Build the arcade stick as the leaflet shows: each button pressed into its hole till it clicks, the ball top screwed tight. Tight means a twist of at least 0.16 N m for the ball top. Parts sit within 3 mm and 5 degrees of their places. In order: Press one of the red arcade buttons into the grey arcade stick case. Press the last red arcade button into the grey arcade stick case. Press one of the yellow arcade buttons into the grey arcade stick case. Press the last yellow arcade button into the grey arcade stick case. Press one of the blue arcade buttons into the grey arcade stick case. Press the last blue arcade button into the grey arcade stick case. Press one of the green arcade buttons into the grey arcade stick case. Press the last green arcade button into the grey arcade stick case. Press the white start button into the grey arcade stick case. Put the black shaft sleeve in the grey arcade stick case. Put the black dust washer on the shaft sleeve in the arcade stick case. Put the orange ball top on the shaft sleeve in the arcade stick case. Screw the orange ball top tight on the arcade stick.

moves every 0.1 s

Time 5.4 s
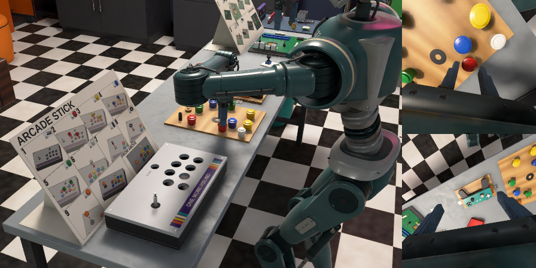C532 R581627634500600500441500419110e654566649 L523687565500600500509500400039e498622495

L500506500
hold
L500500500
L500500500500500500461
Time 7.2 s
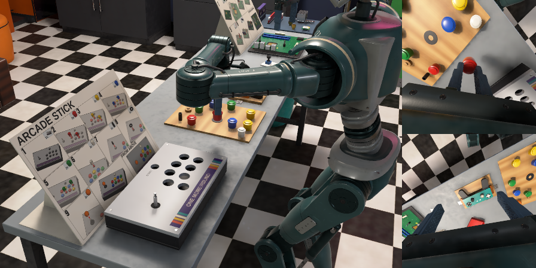C532 R581627634500600500441500419110e654565649 L517671551500600501509501400023e500614480

L479498452
L478500451
L476499451
L476499450
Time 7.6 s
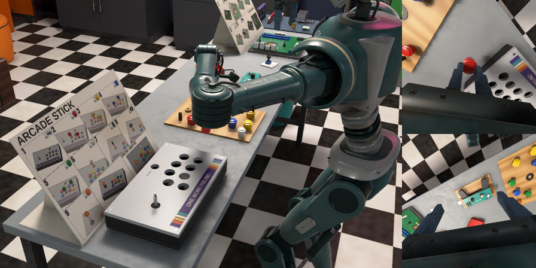C532 R581627634500600500441500419110e654565649 L507671531500600500509500400023e509615458

L477499450
L477500451
L477500452
L477500451
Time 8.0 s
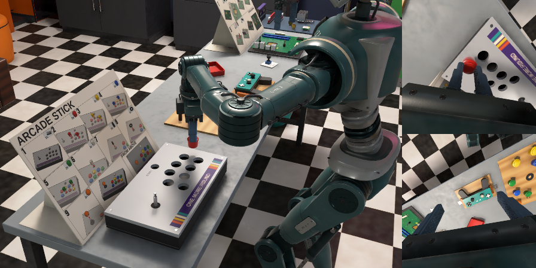C532 R581627634500600500441500419110e654565649 L498671510500600500509500400023e523615441

L477500451
L477501451e527503481
L477501451e524504485
Re500502500 L479501454e520504488
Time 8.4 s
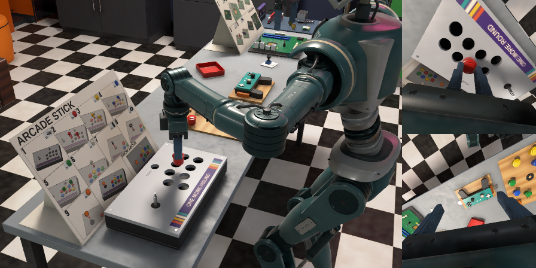C532 R581627634500600500441500419110e654566649 L488671489500600500509500400023e535616432

L482501460
L486505471
L491507483499500500500
L496506492
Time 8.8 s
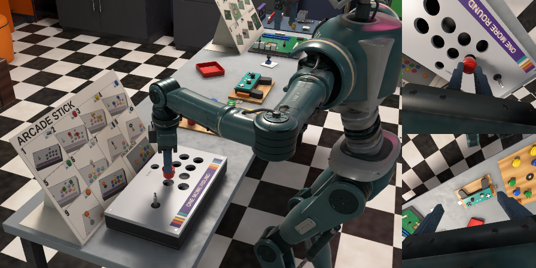C532 R581627634500600500441500419110e654566649 L483673479500600500509500400023e539616430

hold
hold
hold
L499505501
L499509501
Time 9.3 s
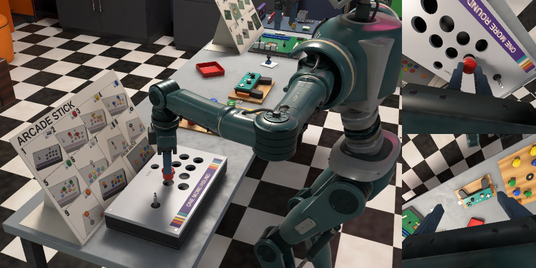C532 R581627634500600500441500419110e654566649 L483674479500600500509500400023e539616430

L499510500
L500509501
L500508501
L500508501
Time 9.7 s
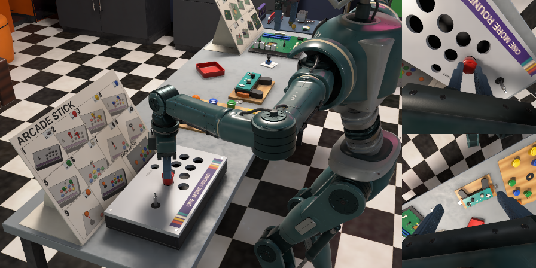C532 R581627634500600500441500419110e654566649 L482678479500600499509499400023e539616430

L500511500
L500516500
L500515500
L500511501
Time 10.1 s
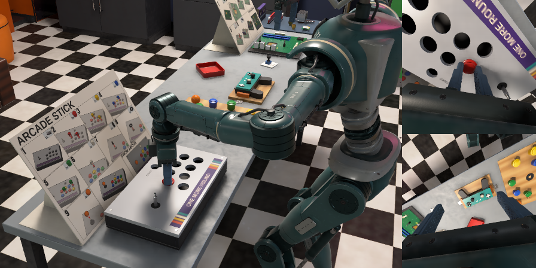C532 R581627634500600500441500419110e654566649 L483683478500600500509500400023e538616430

L500505501
L499501502
hold
hold
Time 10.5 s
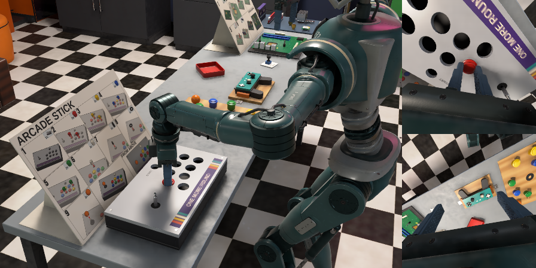C532 R581627634500600500441500419110e654566649 L483683478500600499509499400023e538616430

hold
L500500500
hold
hold
hold
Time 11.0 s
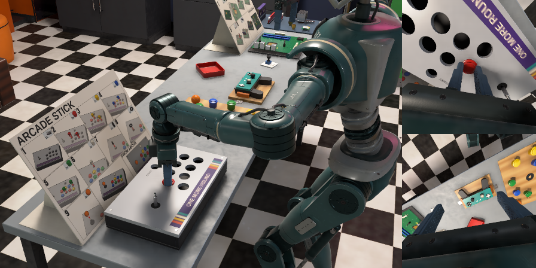C532 R581627634500600500441500419110e654566649 L483683478500600499509499400023e538616430

L500500501500500500514
L500500501500500500507
hold
hold
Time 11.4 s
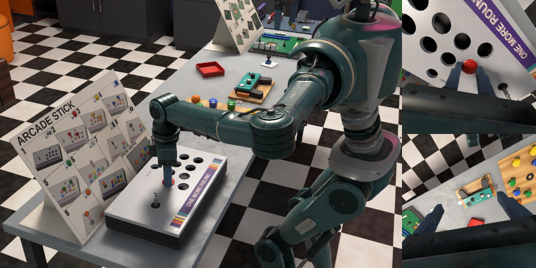C532 R581627634500600500441500419110e654566649 L483683479500600500509500400030e538616430

L500496501
L500484506
L501478518500500500509
L504483537
